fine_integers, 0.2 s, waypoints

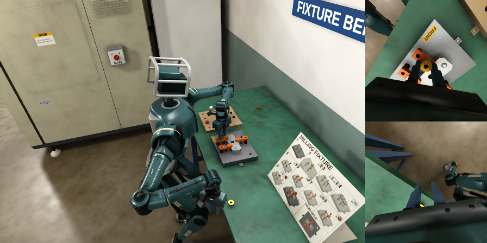R 271 -429 66, -1 0 -100, -95 32 1, 27. L 299 74 104, 1 0 -100, 69 73 1, 27. Base. Camera 344 -1155 1085, -18 80 -57, 98 15 -11
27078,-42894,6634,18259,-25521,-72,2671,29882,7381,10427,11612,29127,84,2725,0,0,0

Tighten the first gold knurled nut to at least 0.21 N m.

27066,-42898,6634,18259,-25520,-72,2670,29800,7402,10441,18128,25627,184,0,-1,3,1
